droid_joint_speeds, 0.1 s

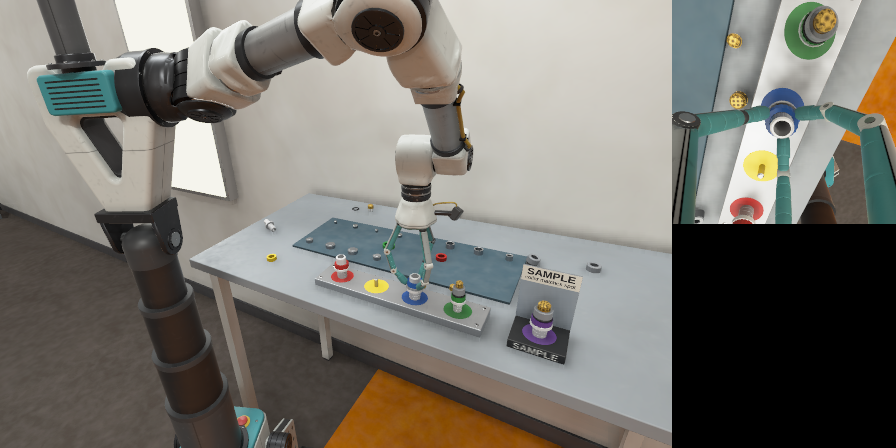R joints 60 126 -108 112 -88 46 18, 89 -572 67, -1 0 -100, -82 58 1, 30, tips 0 -24 199, 18 9 198, -18 9 199. Torso joints 506. Base. Camera -648 -550 561, 89 18 -42, 16 -98 -8

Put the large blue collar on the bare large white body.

[0.00, 0.00, 0.00, 0.00, 0.00, 0.00, 0.00, 0.91, 0.000, 0.000, 0.000, 0.000, 0.000, 0.000, 0.000, 0.000, 0.000, 0.000, 0.000, 0.000, 0.00]
